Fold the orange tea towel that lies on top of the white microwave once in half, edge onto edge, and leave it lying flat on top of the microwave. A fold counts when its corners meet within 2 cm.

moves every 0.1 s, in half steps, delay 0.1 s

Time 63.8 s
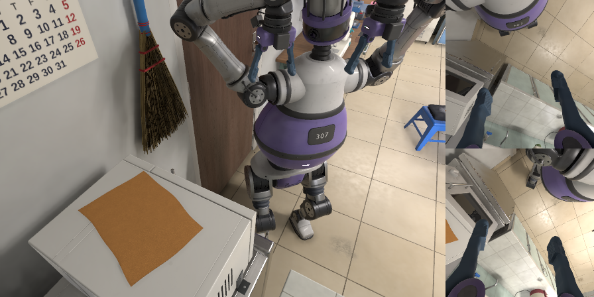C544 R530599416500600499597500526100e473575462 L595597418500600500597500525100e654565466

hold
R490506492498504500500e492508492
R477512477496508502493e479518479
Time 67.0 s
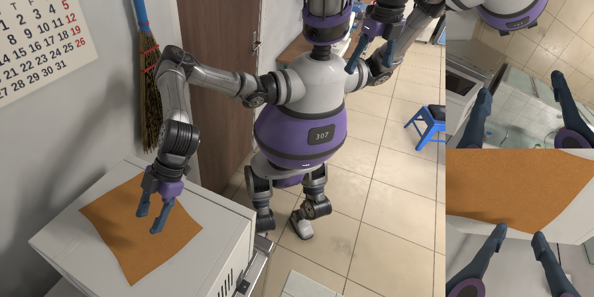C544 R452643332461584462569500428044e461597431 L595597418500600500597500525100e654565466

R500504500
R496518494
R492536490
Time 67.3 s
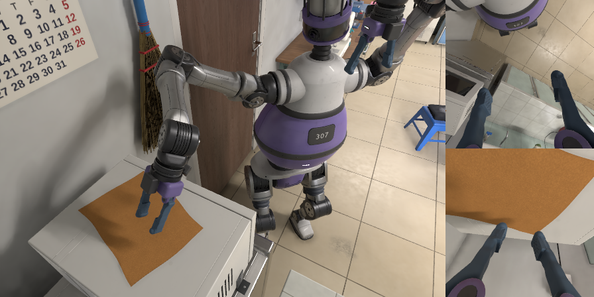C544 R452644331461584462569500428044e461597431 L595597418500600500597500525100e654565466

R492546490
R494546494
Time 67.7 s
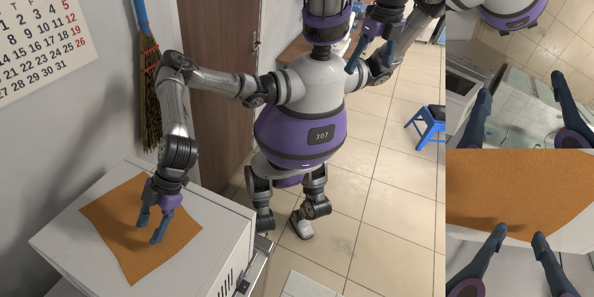C544 R450654330461584462569500428044e460600429 L595597418500600500597500525100e654565466

R500520500
R502516500
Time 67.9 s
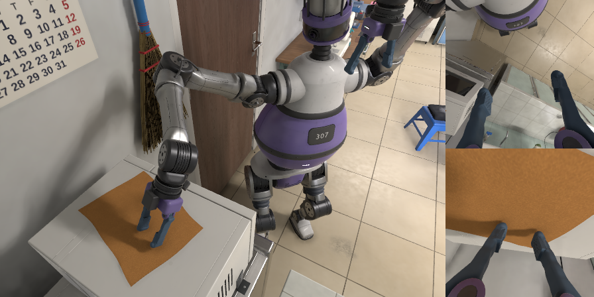C544 R450656330461584462569500428044e460601429 L595597418500600500597500525100e654565466

R506512500
R508512498
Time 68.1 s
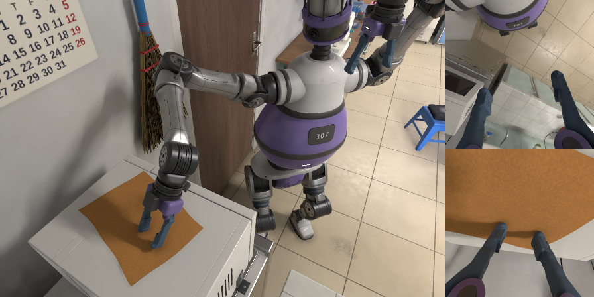C544 R451656330461583462569500428044e460601429 L595596418500600500597500525100e654565466

R518512497502496500500
R528512497502494500500
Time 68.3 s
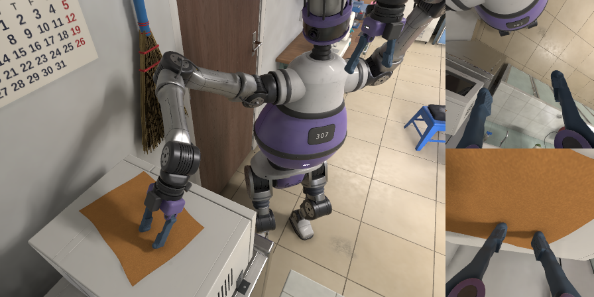C544 R452656329461583461570500428044e460600429 L595596418500600500597500525100e654565466

R538512498502492498500
R546512496502490498500
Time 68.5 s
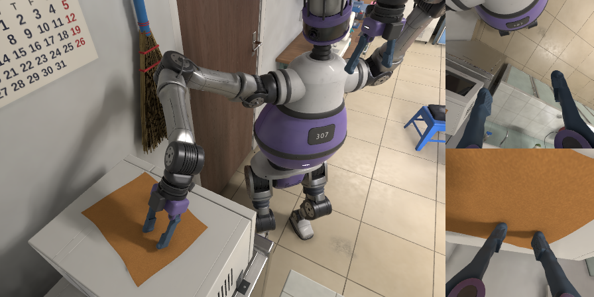C544 R455656329461583460571500430043e461600428 L595597418500600500597500525100e654565466

R552512494502488500500
R558512493502488500500
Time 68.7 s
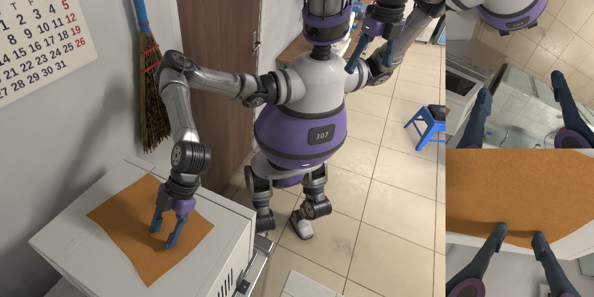C544 R461656329463583459574500433044e462599428 L595596418500600500597500525100e654565466

R560512493502488498500
R558512495502488498500
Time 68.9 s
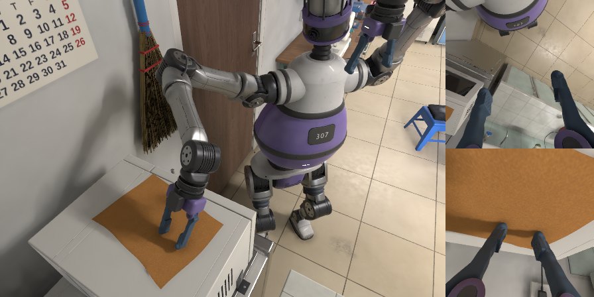C544 R469656328465583457578500437044e464597427 L595597418500600500597500525100e654565466

R558512495502488500500
R558512495502488500500
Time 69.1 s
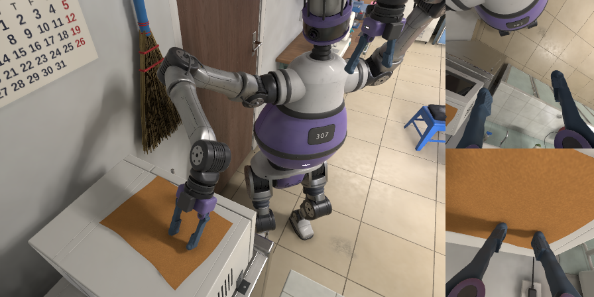C544 R475656328467583455580500441043e466596426 L595596418500600500597500525100e654565466

R556512495502488498500e511498486
R550512494502488498500e511500486
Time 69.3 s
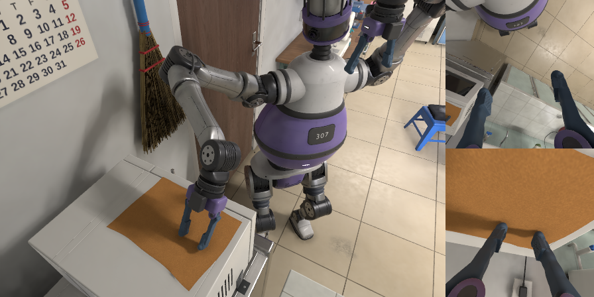C544 R481656327469583454583500444044e467595424 L595596418500600500597500525100e654565466

R542512496502490500500e513498487
R534512498502494500500
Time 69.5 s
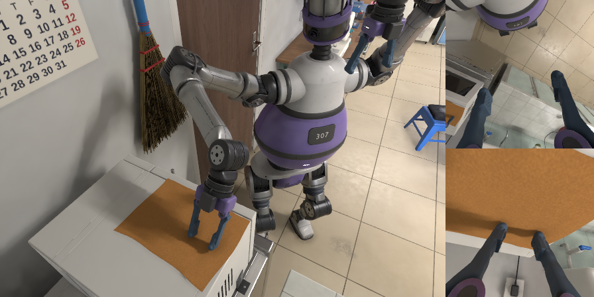C544 R485656327471583453585500447044e469595423 L595597418500600500597500525100e654565466

R524512497502496498503
R514510499504496498500
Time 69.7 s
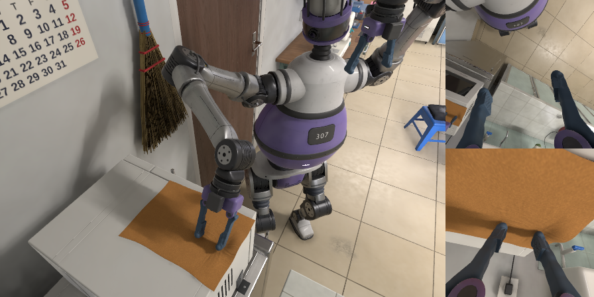C544 R488656326472583452586500448044e469594423 L595596418500600500597500525100e654565466

R506498498
R502484498502500502500
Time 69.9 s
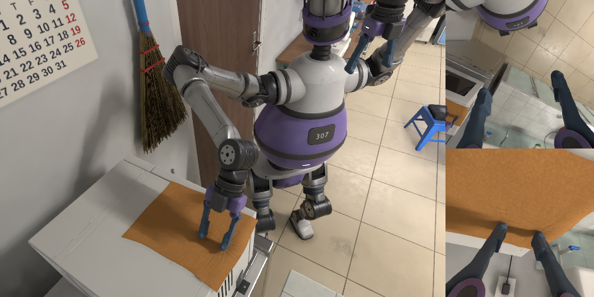C544 R489656327472584453586500449045e470594422 L595597418500600500597500525100e654565466

R504470492506500510500
R513466489511500519500e541484472
